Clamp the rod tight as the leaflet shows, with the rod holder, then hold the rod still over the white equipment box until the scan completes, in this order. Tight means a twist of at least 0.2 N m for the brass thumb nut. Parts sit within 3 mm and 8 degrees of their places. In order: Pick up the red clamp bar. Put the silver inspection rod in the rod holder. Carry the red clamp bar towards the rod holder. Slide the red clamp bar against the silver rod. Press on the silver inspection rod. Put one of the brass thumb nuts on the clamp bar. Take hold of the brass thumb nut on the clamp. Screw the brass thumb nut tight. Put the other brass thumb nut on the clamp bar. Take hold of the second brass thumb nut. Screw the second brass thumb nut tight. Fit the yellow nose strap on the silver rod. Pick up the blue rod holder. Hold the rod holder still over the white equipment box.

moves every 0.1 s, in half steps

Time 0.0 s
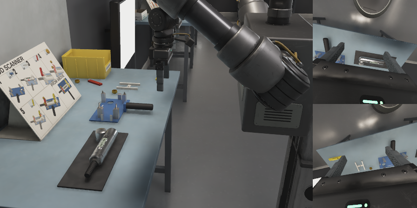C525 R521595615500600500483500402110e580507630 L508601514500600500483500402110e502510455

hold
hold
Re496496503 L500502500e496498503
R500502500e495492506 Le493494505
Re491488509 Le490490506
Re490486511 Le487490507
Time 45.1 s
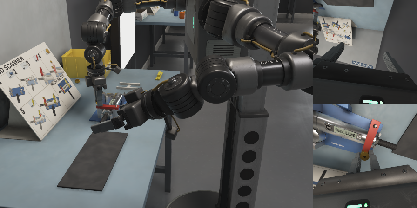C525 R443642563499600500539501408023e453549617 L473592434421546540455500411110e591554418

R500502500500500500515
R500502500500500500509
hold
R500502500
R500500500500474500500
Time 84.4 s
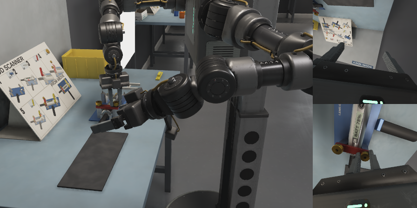C525 R460642561500600500597500525023e454548615 L473592434421546541455500411110e591554418

R503500499500622500500e499498497
R501500498500622500500e500504500
R501500498500622500500e500510500
R501500498500614500500e499502497
R501500498500574500500e500494496
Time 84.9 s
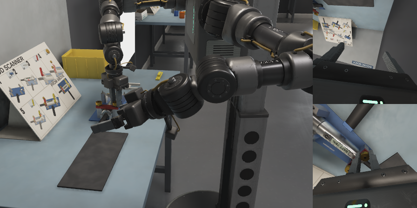C525 R461642561500600500576500435023e454548615 L473592434421546540455500411110e591554418

R501500498500530500500
hold
hold
hold
R498500499500500500515
R498500499500500500509
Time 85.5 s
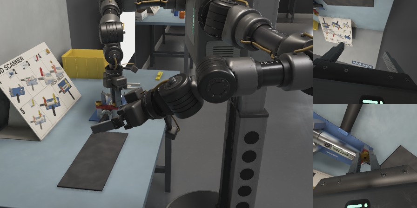C525 R461642560500600500559500420023e454548615 L473592434421546540455500411110e591554418

hold
R500500500
R500500500500474500500
R498500499500430500500
R496500500500396500500e501472489
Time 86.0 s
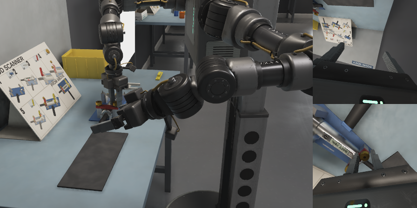C525 R460642560500600500581500441032e454547614 L473592434421546540455500411110e591554418

R496498498500380500500e502468487
R500498500500378500500e505470487
R500500500500378500500e505470487
R501500503500378500500e505466485
R500498500500378500500
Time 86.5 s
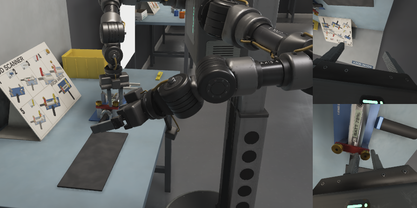C525 R460642560500600500591500542032e455539610 L473592434421546541455500411110e591554418

R500500500500380500500
R500500500500378500500
R501498503500378500500e505484496
R501498503500380500500e504488497
R500500500500380500500e499500502
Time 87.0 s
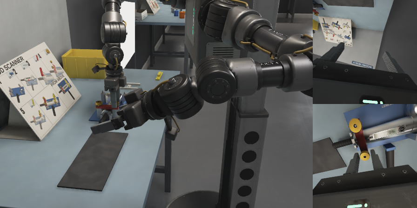C525 R460642560500600500509500600032e456534608 L473592434421546541455500411110e591555418

R500498500500380500500e501494498
R500500500500378500500e498502504
R500500500500378500500e499498502
R500500500500380500500e497504505
R500500500500380500500e500498500
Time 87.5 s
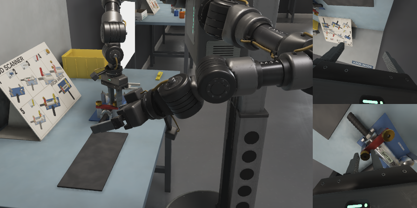C525 R460642560500600500418500557032e456534608 L473593434421546541455500411110e591554418

R500500500500378500500e498502504
R500498500500378500500e501494498
R501500503500378500500e499502502
R502500501500380500500e501496498
R502500501500380500500e499502502
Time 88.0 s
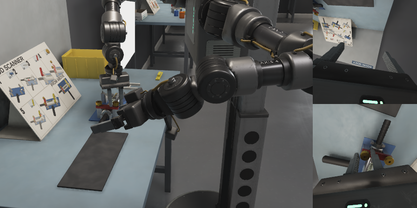C525 R460642560500600500410500456032e456533608 L473592434421546540455500411110e591554418

R500500500500378500500e500502500
R500500500500378500500e499504502
R497498501500378500500
R499500502501404498468
R500500500500450500500
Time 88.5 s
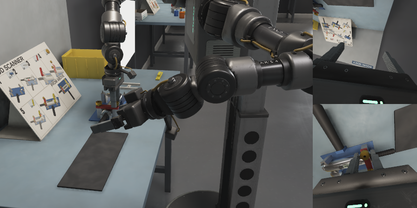C525 R460642560501600500483500401026e457532607 L473592434421546540455500411110e591554418

hold
hold
R501500498500526500500
R501498498500570500500
R501498498500606500500
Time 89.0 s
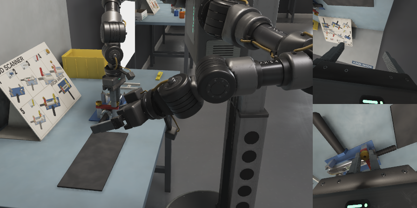C525 R460642560500600500457500410023e456533608 L473592434421546541455500411110e591554418

R501500498500620500500
R501500498500624500500
R501500498500626500500
R501500498500626500500
R501500498500622500500
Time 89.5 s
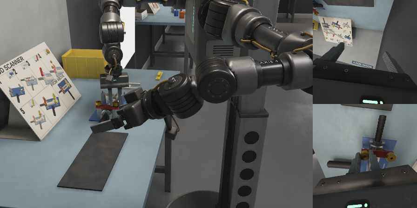C525 R460642560500600500400500493023e454541612 L473592434421546540455500411110e591554418

R501500498500622500500e496526512
R500500500499622502500e496526512
R500500500499624502500e497524510
R500500500500624500500e498524508
R500500500500624500500e500506500
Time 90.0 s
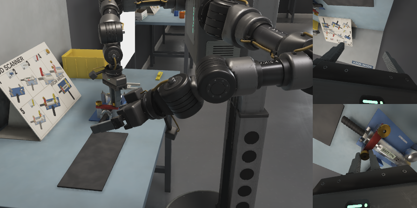C525 R460642560500600500445500584023e454548615 L473592434421546540455500411110e591554418

R500500500500620500500e499508502
R500500500500622500500e501496498 Le500502500
R500500500500620500500e500498500
R500500500500622500500e500492496
R500500500500622500500e499500497
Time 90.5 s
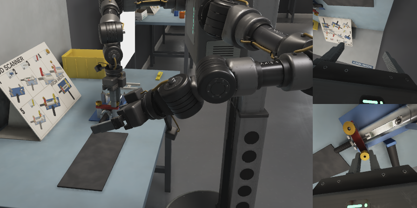C525 R460642560500600500547500589023e454547615 L473592434421546540455500411110e591554418

R500500500500620500500e501498498 Le500496500
R500500500500620500500e499500497
R500500500500622500500e499504497
R500500500500622500500e499502497
R500500500500622500500e500504500
